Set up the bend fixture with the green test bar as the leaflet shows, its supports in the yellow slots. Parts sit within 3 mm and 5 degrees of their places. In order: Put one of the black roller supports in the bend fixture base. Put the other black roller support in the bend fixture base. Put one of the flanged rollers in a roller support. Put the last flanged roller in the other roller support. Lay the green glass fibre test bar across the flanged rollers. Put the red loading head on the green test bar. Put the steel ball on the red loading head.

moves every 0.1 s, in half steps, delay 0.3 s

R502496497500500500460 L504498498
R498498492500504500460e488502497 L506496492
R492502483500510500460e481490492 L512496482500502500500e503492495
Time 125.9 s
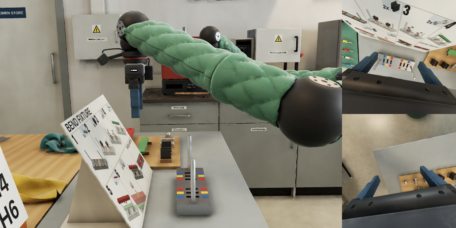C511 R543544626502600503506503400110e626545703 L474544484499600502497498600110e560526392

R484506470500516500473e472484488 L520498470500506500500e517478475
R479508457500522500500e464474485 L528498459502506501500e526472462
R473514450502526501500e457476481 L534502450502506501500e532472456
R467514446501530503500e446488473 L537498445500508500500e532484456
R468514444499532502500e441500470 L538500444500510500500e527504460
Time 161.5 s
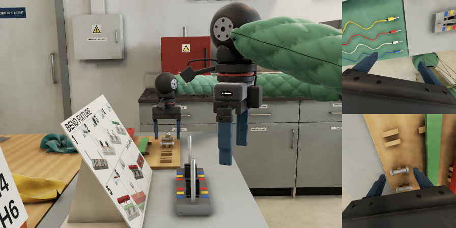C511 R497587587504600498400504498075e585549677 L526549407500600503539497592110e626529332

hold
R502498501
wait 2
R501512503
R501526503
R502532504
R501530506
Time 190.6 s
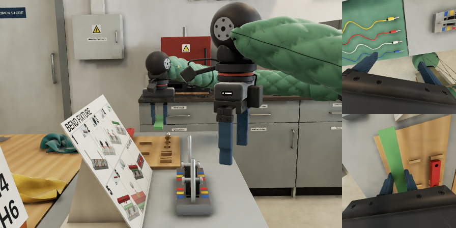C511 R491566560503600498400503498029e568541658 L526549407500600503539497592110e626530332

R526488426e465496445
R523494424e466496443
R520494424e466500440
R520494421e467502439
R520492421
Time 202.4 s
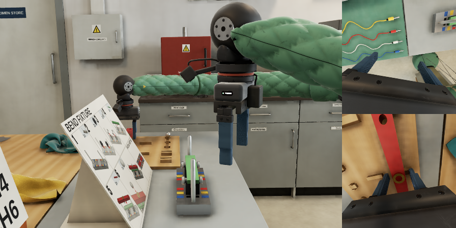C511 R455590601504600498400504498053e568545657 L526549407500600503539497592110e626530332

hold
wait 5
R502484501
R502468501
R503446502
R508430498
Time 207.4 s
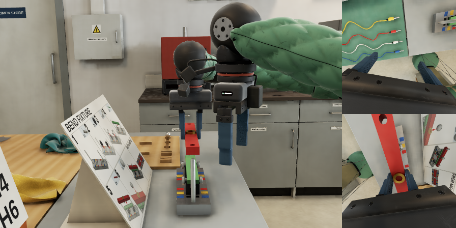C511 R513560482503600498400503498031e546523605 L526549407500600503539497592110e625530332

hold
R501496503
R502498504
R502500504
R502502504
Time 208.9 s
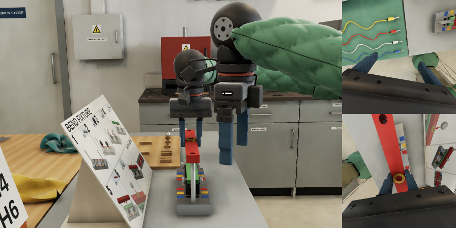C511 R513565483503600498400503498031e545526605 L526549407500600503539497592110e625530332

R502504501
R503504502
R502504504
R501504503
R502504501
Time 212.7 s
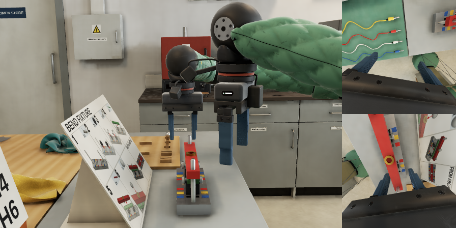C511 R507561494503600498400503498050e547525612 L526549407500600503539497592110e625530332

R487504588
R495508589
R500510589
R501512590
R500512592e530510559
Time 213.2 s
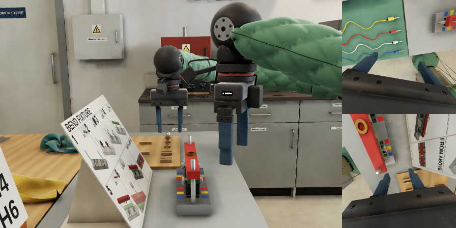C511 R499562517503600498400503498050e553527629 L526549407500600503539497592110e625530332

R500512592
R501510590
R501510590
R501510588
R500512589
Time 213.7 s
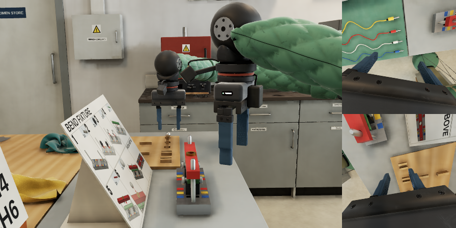C511 R499566542503600498400503498050e562530648 L526549407500600503539497592110e625530332

R500512592
R501510588
R502508586e535508541
R501510590e536504539
R500510589
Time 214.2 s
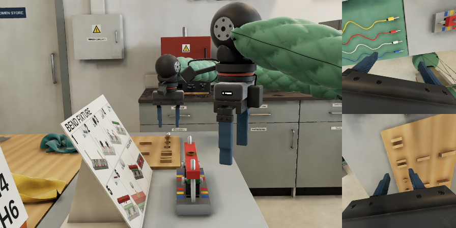C511 R498570566503600498400503498050e574534665 L526549407500600503539498592110e625530332

R498512588
R498510588
R501512588
R500512589
R499512587
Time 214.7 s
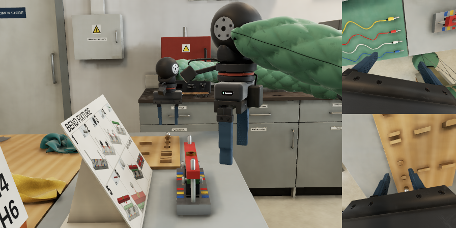C511 R498573590503600498400503498050e586535678 L526549407500600503539497592110e625530332

R500512589e532502524
R501514588
R502526569
R502542547
R501542523
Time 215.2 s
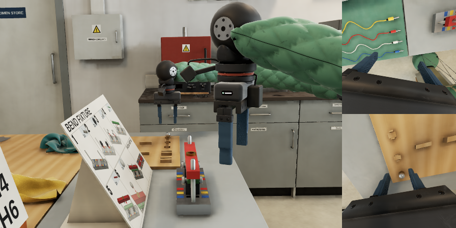C511 R497578615503600498400503498050e599537688 L526549407500600503539498592110e625530332

R501534506
R503516499
R503502499
hold
hold
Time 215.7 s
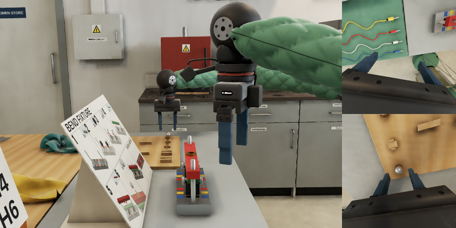C511 R497588623504600498400504498050e604541691 L526549407500600503539498592110e625530332

hold
hold
R501498498
hold
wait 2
R502502501500500500489
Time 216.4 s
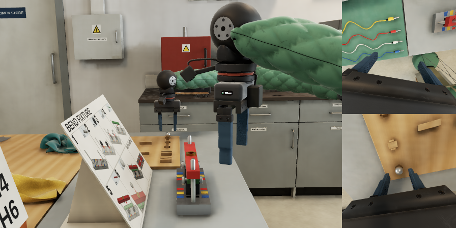C511 R497588623503600498400503498050e604541691 L526549407500600503539498592110e625530332

R502506501
R503510499
R503514499
R502516501
R502516501
R503512499
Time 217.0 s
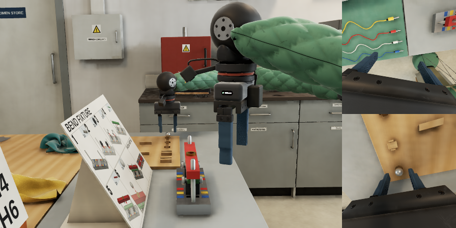C511 R497591623504600498400504498039e604542691 L526549407500600503539498592110e625530332

R503508499
hold
hold
R502498501500500500460
hold
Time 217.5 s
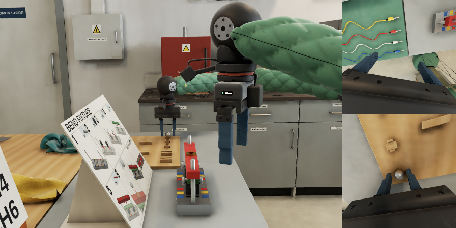C511 R497594623504600498400503498039e604543691 L526549407500600503539498592110e625530332

hold
hold
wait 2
R503482499
R500466500
R501448498
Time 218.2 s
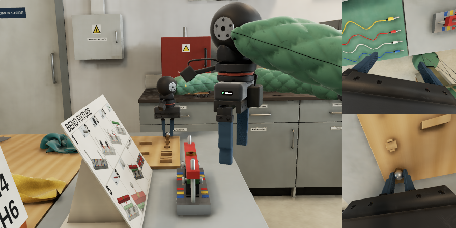C511 R497594623504600498400504498022e604543691 L526549407500600503539498592110e625530332

R504438491
R506442466e472480484
R508454442e464484475
R506464427e456488468 Le489498505
R507476422
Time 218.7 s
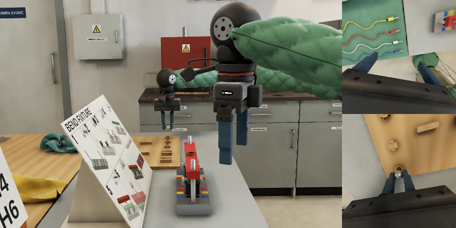C511 R497584622503600498400503498022e603540691 L526549407500600503539498592110e625530332

R507480418
R508478421
R510480422
R511478420
R508480424e455494460
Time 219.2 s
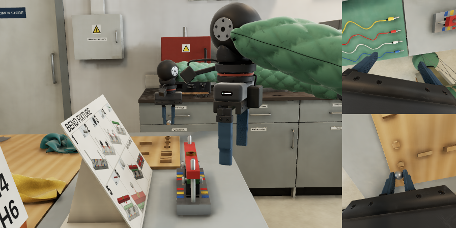C511 R499576603504600499400504498022e594537685 L526549407500600503539497592110e625530332

R510480422e453490456 Le487506505
R511478420e454488454
R510480422
R510478422
R510480425
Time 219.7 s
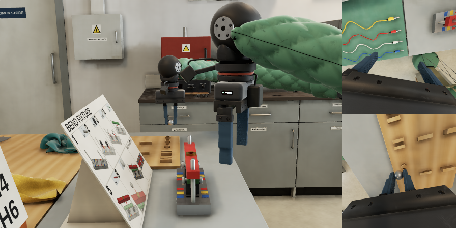C511 R501571580504600498400504498022e583534675 L526549407500600503539498592110e626530332

R507478425
R508478421
R508478421
R508478421
R510478422e459486436
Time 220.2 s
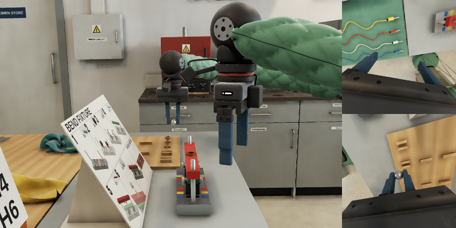C511 R502566558504600498400504498022e572531663 L526549407500600503539497592110e625530332

R508478424
R508478421
R510482422
R511484423
R513486424
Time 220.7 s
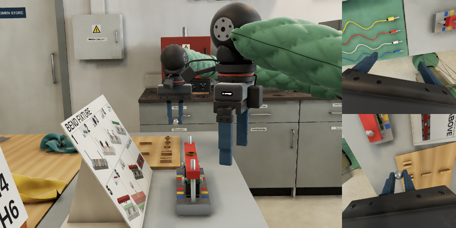C511 R504561536504600499400504498022e562527647 L526549407500600503539497592110e625530332

R516490424
R520492421
R520494421
R518496423
R520496424e477496427
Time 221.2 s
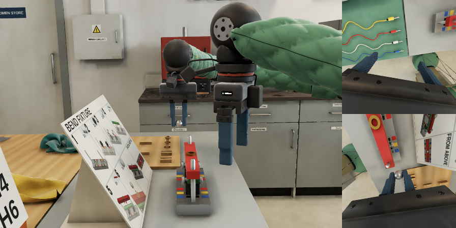C511 R507557513504600499400504498022e553525630 L526549407500600503539497592110e625530332

R520496424
R518500430
R518510442
R511518466
R503524488
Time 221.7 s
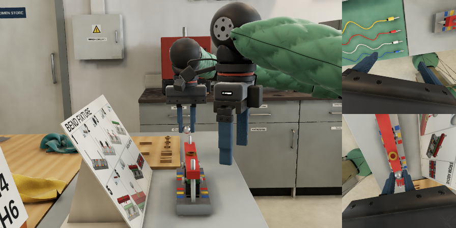C511 R511557491504600499400504498022e547522611 L526549407500600503539497592110e625530332

R502514501
R502502504
hold
hold
hold
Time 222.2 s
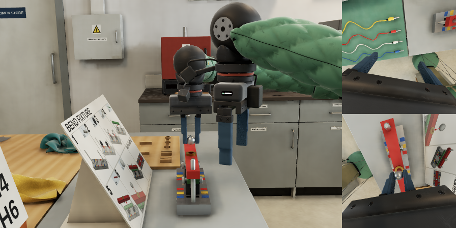C511 R513562482504600498400504498022e545525604 L526549407500600503539498592110e625530332

hold
hold
R502496504
R502496504
hold
hold
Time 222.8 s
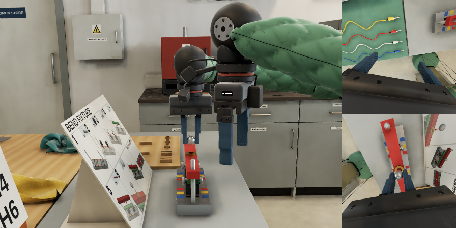C511 R513562482504600498400504498022e545525604 L526549407500600503539497592110e625530332

hold
R503498502
hold
R502500504
R502502504
R503504502
R503504502
R503504502
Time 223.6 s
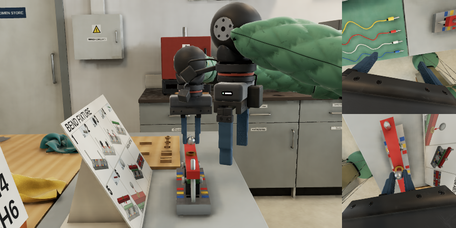C511 R513562482504600498400504498022e545525605 L526549407500600503539497592110e625530332

R503504502
R502504501
R502506501
R502506501
R502504504
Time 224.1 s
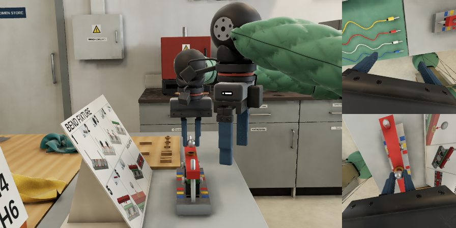C511 R514565483504600498400504498022e545526605 L526549407500600503539497592110e625530332

R502504504
R503504502
R502504501
R502504501
hold
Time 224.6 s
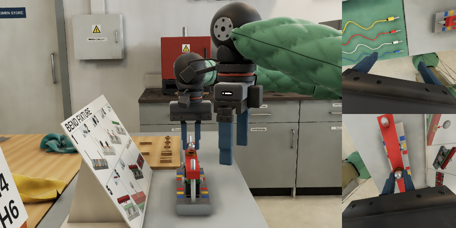C511 R513567483504600498400504498022e545527605 L526549407500600503539497592110e625530332

R503500502
hold
hold
hold
R502496501500500500524
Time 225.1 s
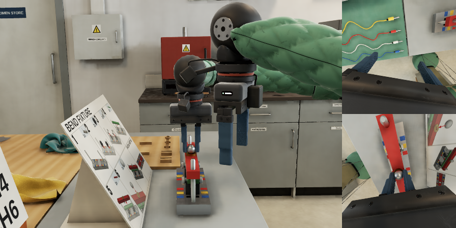C511 R514568483504600498400504498022e545528605 L526549407500600503539497592110e625530332

hold
hold
hold
hold
hold
hold
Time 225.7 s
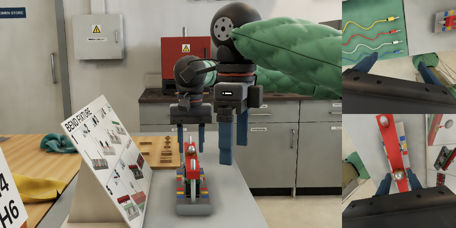C511 R513568482504600498400504498046e545528605 L526549407500600503539497592110e625530332

hold
R502484504500500500540
R502470504500500500540
R503452502499500502540
R503442502499500502540
R505432513500500500540
R507434529500500500524
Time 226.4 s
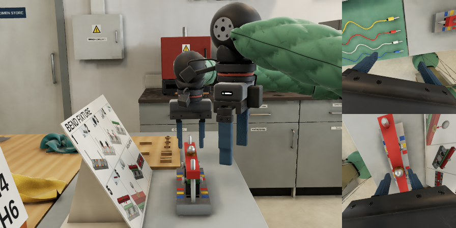C511 R513564483504600498400504498056e545526605 L526549407500600503539497592110e625530332

R510448550
R513464567
R515476573
R516482576
R514484575
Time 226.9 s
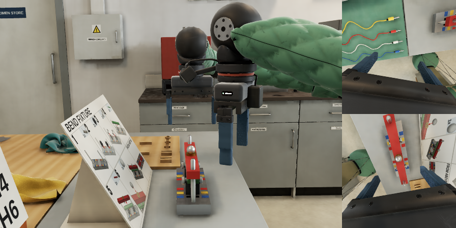C511 R515549491503600498400503498110e547519610 L526549407500600503539497592110e625530332

R514484575e521500555
R514486575e524498557
R514486575
R513486577
R513486577
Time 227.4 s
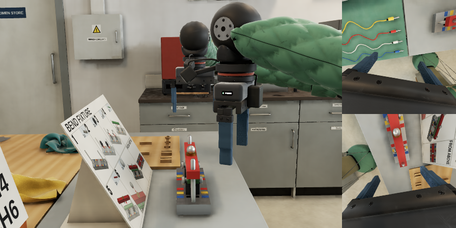C511 R518545511503600498400503498110e554518629 L526549407500600503539497592110e625530332

R514486575e535478555
R515486573e539466553
R515482571e535482548
R513488559
R509490547
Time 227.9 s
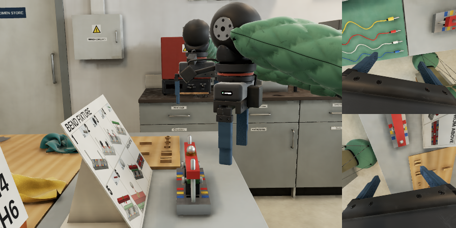C511 R522542532503600498400503498110e563516647 L526549407500600503539497592110e625530332

R507492536
hold
R504496505
hold
hold
